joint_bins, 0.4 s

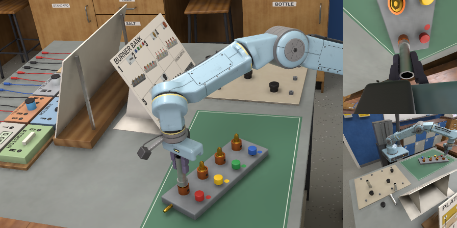R joints -31 59 14 48 -38 88 131, 616 406 111, 0 0 -100, -91 42 0, 21. Torso joints 518. Base. Camera 261 1320 860, 31 -80 -52, -95 -30 -11

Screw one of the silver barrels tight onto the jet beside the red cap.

126 125 120 133 137 123 168 43 128 128 128 128
